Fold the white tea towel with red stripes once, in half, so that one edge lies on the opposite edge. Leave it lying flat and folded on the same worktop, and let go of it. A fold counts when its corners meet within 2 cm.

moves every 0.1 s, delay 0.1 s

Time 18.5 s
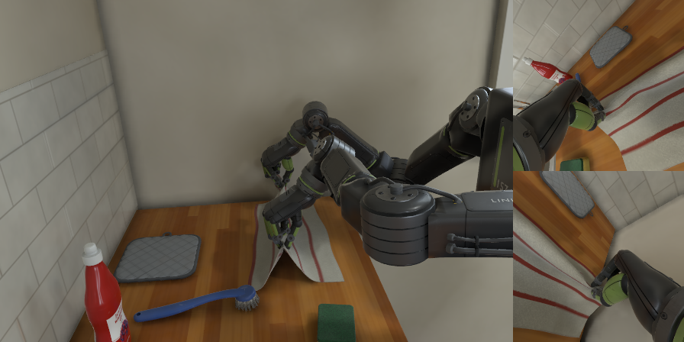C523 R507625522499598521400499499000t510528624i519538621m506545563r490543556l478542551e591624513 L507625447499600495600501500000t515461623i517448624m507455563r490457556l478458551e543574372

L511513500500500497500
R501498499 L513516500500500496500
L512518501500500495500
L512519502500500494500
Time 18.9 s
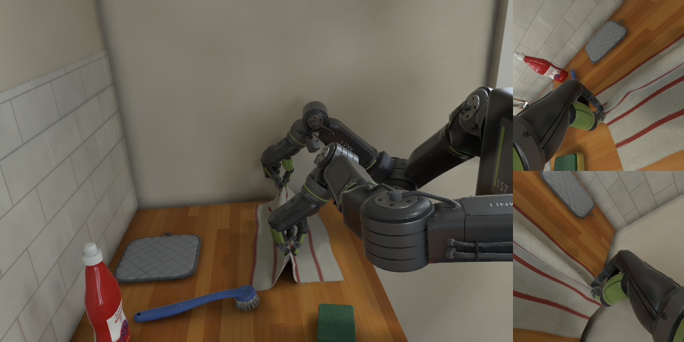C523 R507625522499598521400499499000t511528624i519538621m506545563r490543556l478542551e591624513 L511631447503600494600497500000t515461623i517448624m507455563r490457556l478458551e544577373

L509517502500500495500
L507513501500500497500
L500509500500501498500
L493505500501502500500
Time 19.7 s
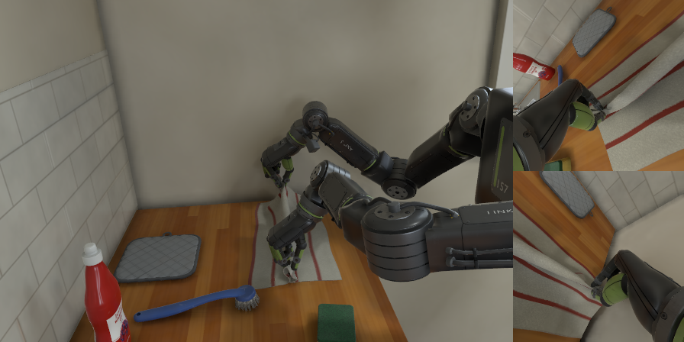C523 R507625522499598521400499499000t510528624i519538621m506545563r490543556l478542551e591624513 L509641449508600494600492496000t515461623i517448624m507455563r490457556l478458551e545582375

L481500501501504505500
L483499501501503505500
L487499501501502504500
L492499501500502502500
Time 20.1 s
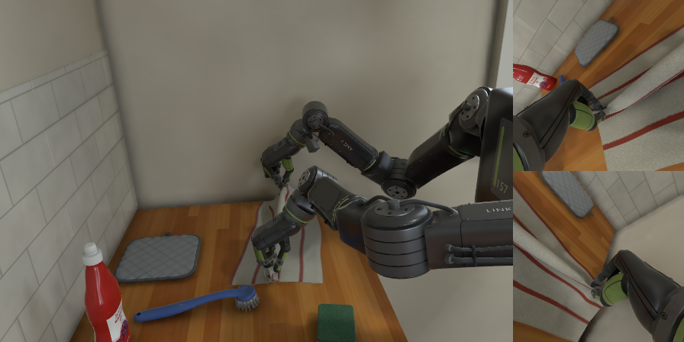C523 R507625522499598521400499499000t510528624i519538621m506545563r490543556l478542551e591624513 L500642450500600495600499491000t515461623i517448624m507455563r490457556l478458551e545582376

L497499500
hold
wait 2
L501498499t502483493i503515493m500500502r500501502l501501501
L501497499t501500499i500498499m500503504r500502506l500501503
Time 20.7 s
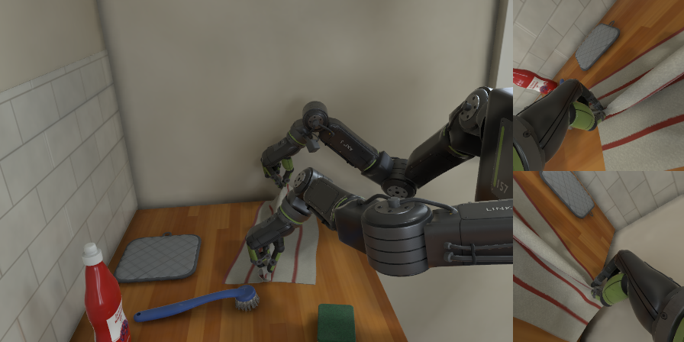C523 R507625522499598521400499499000t510528624i519538621m506545563r490543556l478542551e591624513 L497642450499600495599501489000t515461623i517448624m507455563r490457556l478458551e545581376

L502495499t500512501i498485501m499501509r500502505l500502504e501503501
L502490499500500501500t498515501i496483501m499499507r500501507l501502507
L503484499501499502500m500500502r500501505
L507474499501499504500t500505501i499495501m500500502r500501503
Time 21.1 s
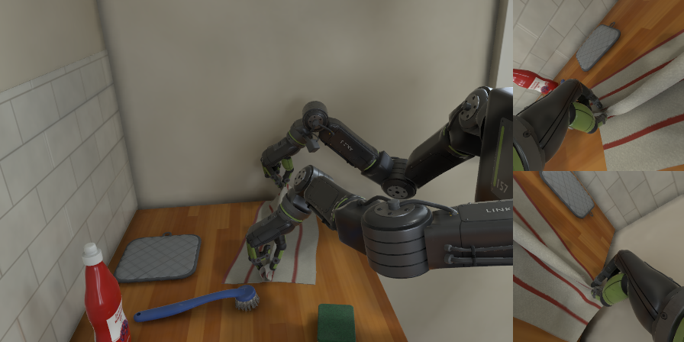C523 R507625522499598521400499499000t510528624i519538621m506545563r490543556l478542551e591624513 L497640450498600495599501489009t515470624i516436625m506457571r490459562l478460556e545582376

L514470500500499505500t500501500m500500502r500500501l500500501
L524478501500498505500i500501500
L530493501501498505500m500500502
L526511501501498505500e502512502
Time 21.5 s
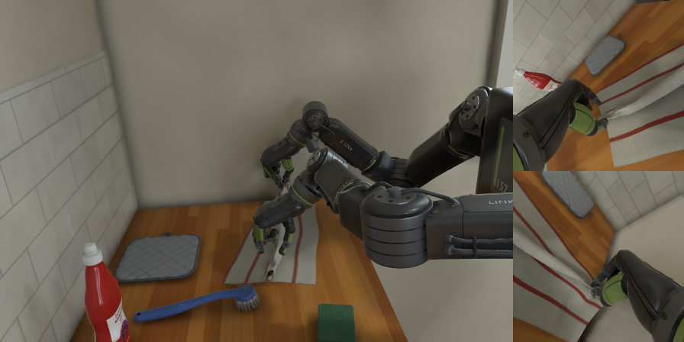C523 R507625522499598521400499499000t510528624i519538621m506545563r490543556l478542551e591624513 L503630451492600495599508492017t515475624i515430626m506456573r490460566l479461559e544576374

L519524500500499505500e505527504
L512526500500499504500e506527504
L506522499500499503500e507525503
L503516499500499502500e506520503
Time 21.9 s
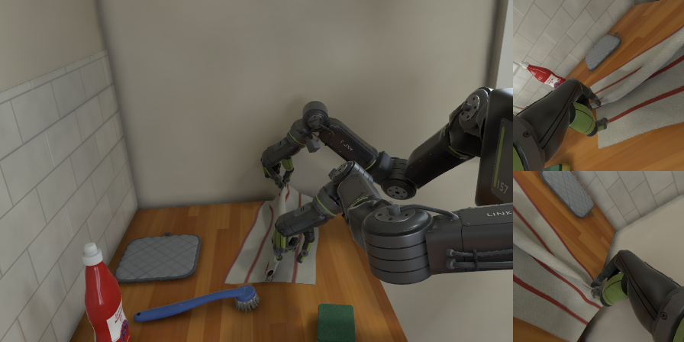C523 R507625522499598521400499499000t510528624i519538621m506545563r490543556l478542551e591624513 L511637451485599496599515494016t515475624i515431625m506457574r490460566l479461560e545584375

L503510499e505515502
L506505499500500501500
L511504499t501501501
L518503501
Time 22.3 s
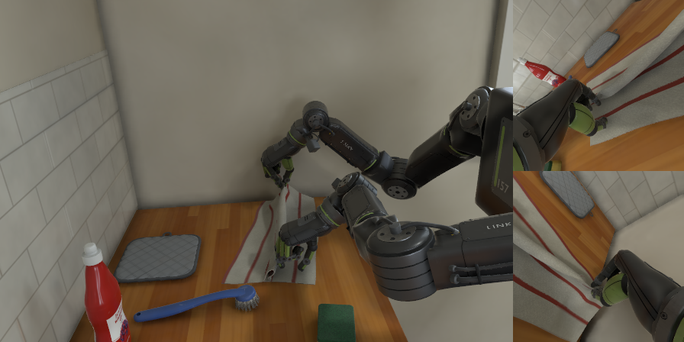C523 R507625522499598521400499499000t510528624i519538621m506545563r490543556l478542551e591624513 L512642451482598496598517495013t514472623i515431625m506457574r490460566l479461560e547590375

L526502503t501508502
L531502505t501510502
L533502506t501512502
L532502507t501513502
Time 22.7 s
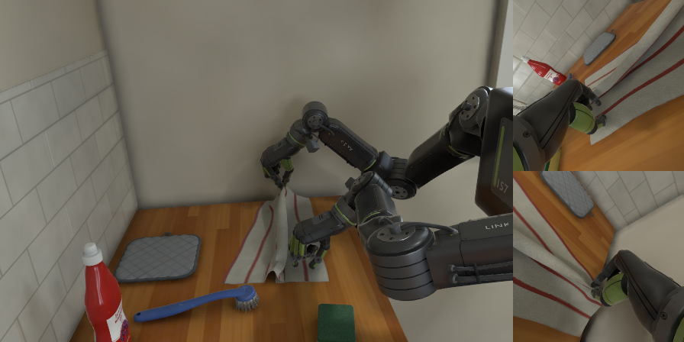C523 R507625522499598521400499499000t510528624i519538621m506545563r490543556l478542551e591624513 L521642453482598496598518495009t515468623i515431625m506457574r490460566l479461560e548591377

L528502507t501513502
L521503506t501513502e506507510
L515502504t502520502i500494500
L509498501500500499500t502531500i500486500
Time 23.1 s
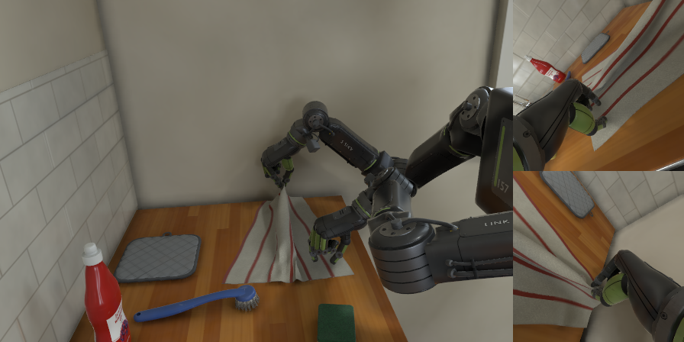C523 R507625522499598521400499499000t510528624i519538621m506545563r490543556l478542551e591624513 L531642456482598496598518495013t514472623i515431625m506457574r490460566l479461560e550593382

L504492499500500498500t502533499i500487500
L497484497500500497500t502527498
L490476494500500496500t500505499
L482476490499500495500t499489501
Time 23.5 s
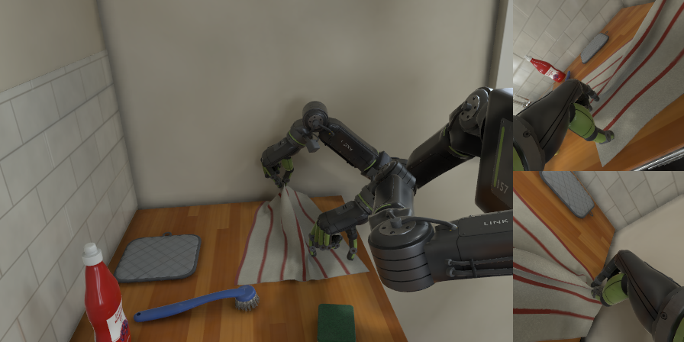C523 R507625522499598521400499499000t510528624i519538621m506545563r490543556l478542551e591624513 L533639456485599496599515495052t517504623i515417625m506457574r490460566l479461560e549592382

L474480487499500495500t498485501e490479487
L468488487500500495500t499489501e491481486
L467495489500500495500
L470501491500500496500
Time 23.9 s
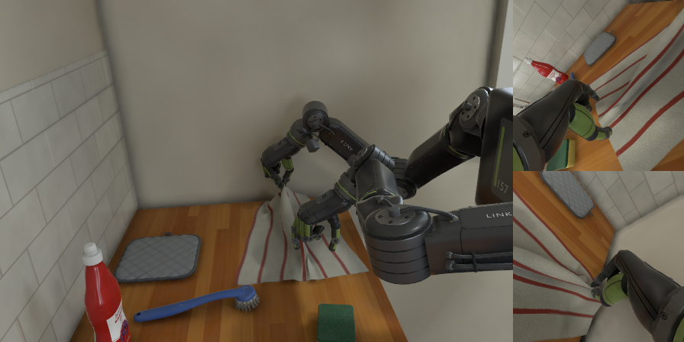C523 R507625522499598521400499499000t510528624i519538621m506545563r490543556l478542551e591624513 L522631452492600495600508495040t515492624i515417625m506457574r490460566l479461560e545584376

L475504494500500497500
L481504497500500497500
L489502498
L495500499
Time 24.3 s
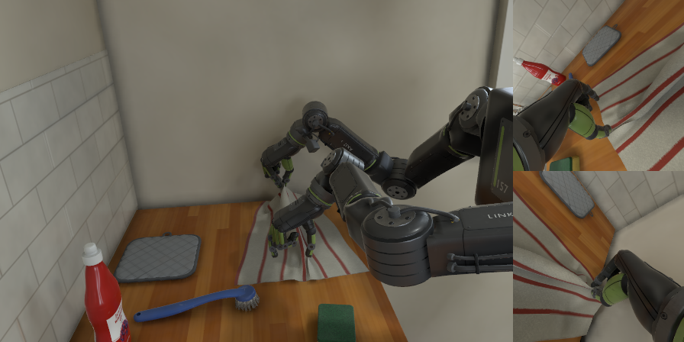C523 R507625522499598521400499499000t510528624i519538621m506545563r490543556l478542551e591624513 L511633449498600495600501495038t515490625i515417625m506457574r490460566l479461560e545583373

hold
hold
hold
L506501503500499500500t500499500i500503500
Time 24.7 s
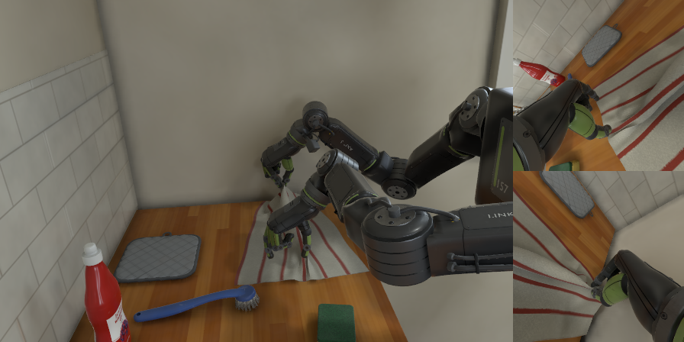C523 R507625522499598521400499499000t510528624i519538621m506545563r490543556l478542551e591624513 L509633449499600495600501495038t515490625i515417625m506457574r490460566l479461560e545583373

L510503507500498500500t500489499i501513499m500500498r500500498l500500498
L511508509500498500500t500497500i500505500m500500499r499500500l501500500
L510513508500497500500i500497500m500500501r500500501l500500501
L508516505500497500500t499504500m500500501l500500501
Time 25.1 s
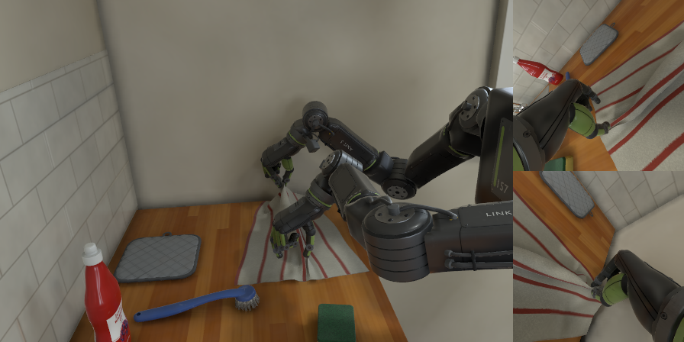C523 R507625522499598521400499499000t510528624i519538621m506545563r490543556l478542551e591624513 L512635452499600495600501497028t515484624i516426625m506457573r490460565l479461559e546584377

L505515502500497500500t500502500
L503512500t500501500
L502510500500498500500
L502507500
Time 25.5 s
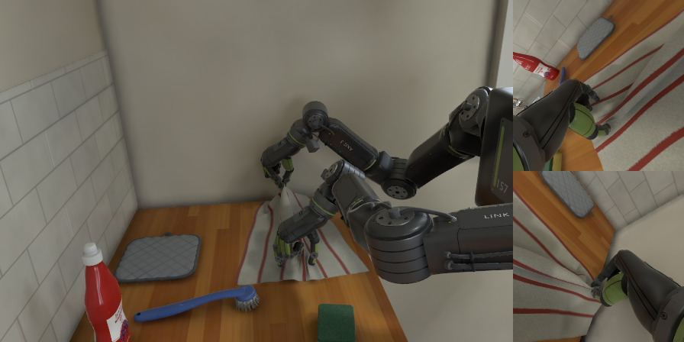C523 R507625522499598521400499499000t510528624i519538621m506545563r490543556l478542551e591624513 L514642454499600494600501501035t515488624i515419625m506457574r490460566l479461560e548587380

L502505499
hold
L501505498500500501500
R500499499 Lt502501500
hold
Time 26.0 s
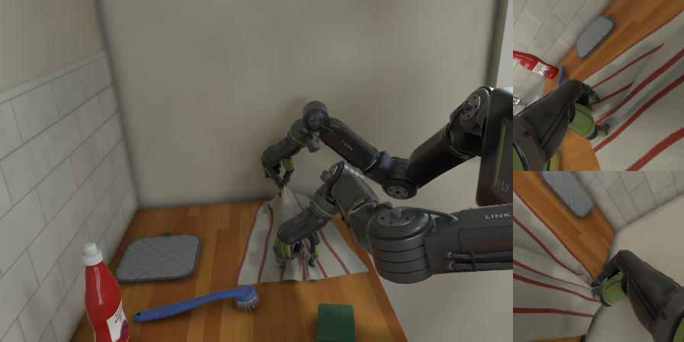C523 R507625522499598521400499499000t510528624i519538621m506545563r490543556l478542551e591624513 L514643454500600495600500502034t514487624i515419625m506457574r490460566l479461560e548588381

Lt502495500i500505500
hold
Li500505500
Li500505500
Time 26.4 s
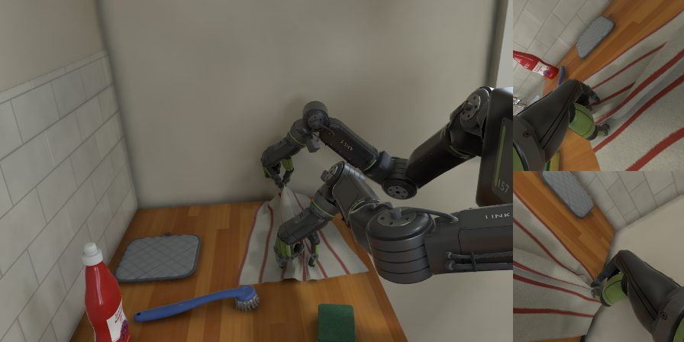C523 R507625522499598521400499499000t510528624i519538621m506545563r490543556l478542551e591624513 L514643454500600495600501502032t513487624i515422625m506457574r490460566l479461560e548588381

Li500505500
Li500505500
Lt501500500i500505500
Li500505500
Li500505500
Li500505500
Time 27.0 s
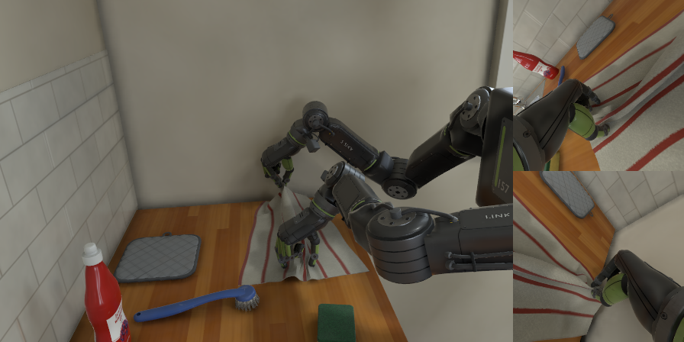C523 R507625522499598521400499499000t510528624i519538621m506545563r490543556l478542551e591624513 L514643454499600495600501502031t513488624i515427625m506457574r490460566l479461560e548588381

L502505498t502498501i501506500
hold
Li501507500
Li500506499
Li500507500
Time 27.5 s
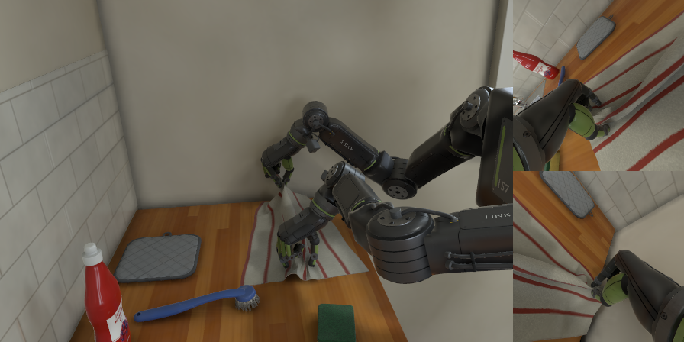C523 R507625522499598521400499499000t510528624i519538621m506545563r490543556l478542551e591624513 L514643454499600495600501502029t514488624i515431626m506457574r490460566l479461560e548588381

hold
Li500505500
Li501507500
Li501508500
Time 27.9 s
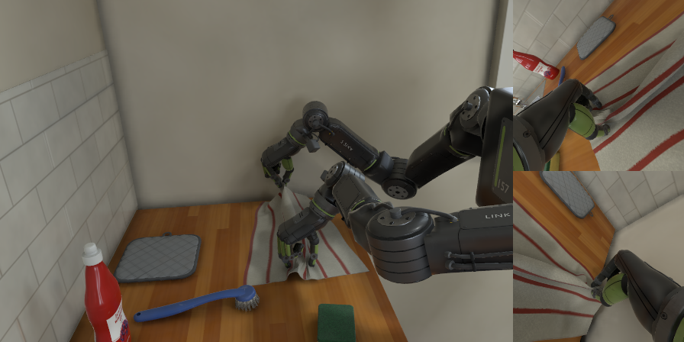C523 R507625522499598521400499499000t510528624i519538621m506545563r490543556l478542551e591624513 L514643455499600495600502502026t513488624i515436626m506457574r490460566l479461560e548588381

Li501509499
Li501511499
Li502511498
Li501509498
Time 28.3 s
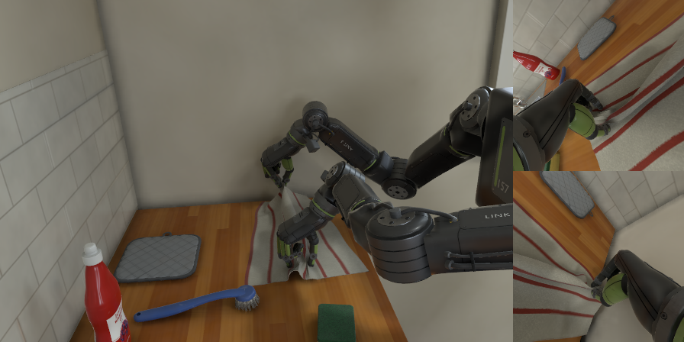C523 R507625522499598521400499499000t510528624i519538621m506545563r490543556l478542551e591624513 L514643454498600495600502503023t514488625i516442627m506457574r490460566l479461560e548588381

Li501506498
L502506498500500500500
Lt501492499i500502499
Lt502481497i502512495m500500498r500500498l500500498
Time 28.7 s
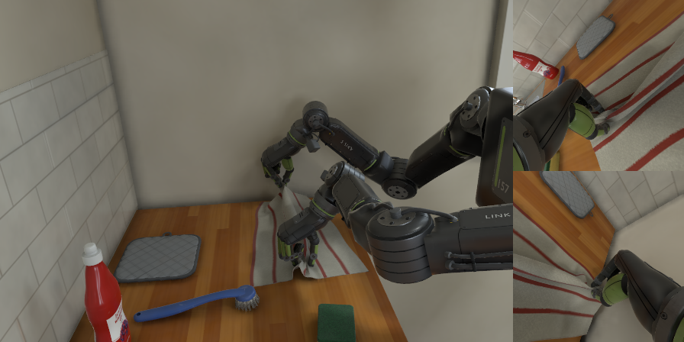C523 R507625522499598521400499499000t510528624i519538621m506545563r490543556l478542551e591624513 L514643455500600495600501502016t514486624i517452624m506457574r490460566l479461560e548588381

L501505498t503470494i504522489m500500497r500500497
Lt504468492i505522487m500500497l501500497
Lt504474492i504517489m500500497r500500497
Lt504471491i504518488m500500497r500500497l501499497
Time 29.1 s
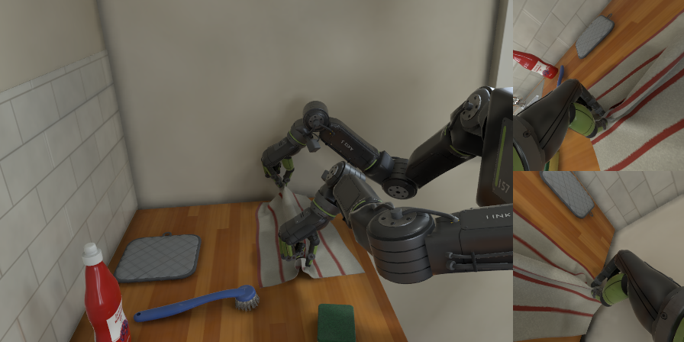C523 R508625522499598521400499499000t510528624i519538621m506545563r490543556l478542551e591624513 L515643455500600495600500502001t514476623i519462620m506457571r490460564l479461557e548588381

Lm500500497r500500497
Lt505470490m500500497r500500497l500500498
Lt505470490m500500497r500500497l500500498
Lt505470490m500500497l500500498
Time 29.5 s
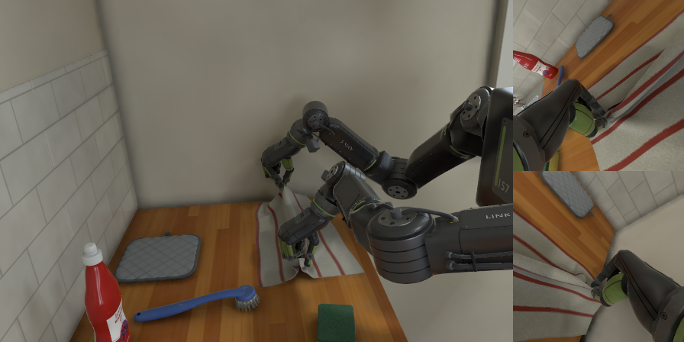C523 R507625522499598521400499499000t510528624i519538621m506545563r490543556l478542551e590624513 L515643455500600495600500502000t513474623i519461621m506457568r491460560l479460554e548588381

L498501496m500500497r499499498l500499498
L498496495t505470490m500499498e500502499
L497486495500499501500t505470490m500499498r500499499l500499499
L498476495t505470490m500499499r500499499l500499499
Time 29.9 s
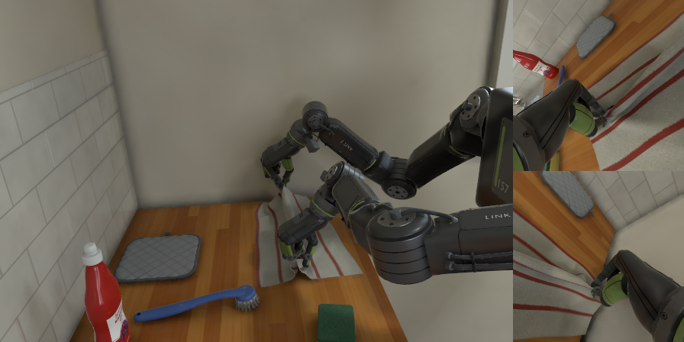C523 R507625522499598521400499499000t511528624i519538621m506545563r490543556l478542551e590624513 L514643454500600495600501503000t513473623i519461621m506456564r490459557l479459552e548588380

L499469495500499500500m500499499
L499467494500499500500t505470489r500499499
L499471495500499500500r500499499e495476499
L499479495e496478500
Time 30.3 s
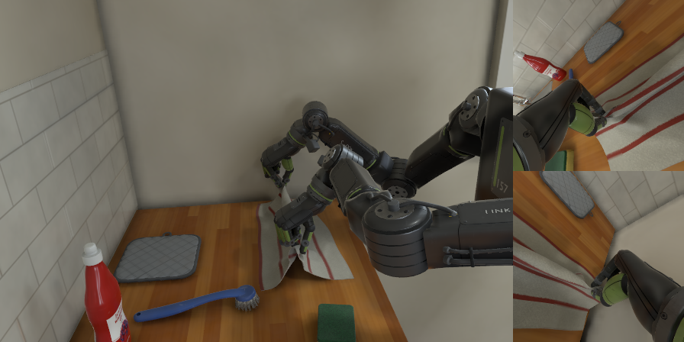C523 R507625522499598521400499499000t510528624i519538621m506545563r490543556l478542551e591624513 L513631452499600495600501504000t513473624i519460621m506455563r490458556l478458551e546582378

L500487497500499500500e499490501
hold
hold
hold
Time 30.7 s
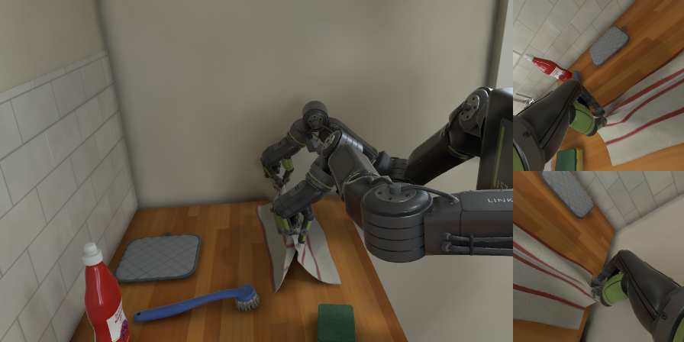C523 R507625522499598521400499499000t511528624i519538621m506545563r490543556l478542551e591624513 L512625451499600495600501505000t513473624i519460621m506455563r490458556l478458551e545577378

hold
L501499499
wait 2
R501493499500499501500 L501493500500501501500
R500486500500499502500 L500487500500501503500
R496478501501499504500 L495479501500501504500
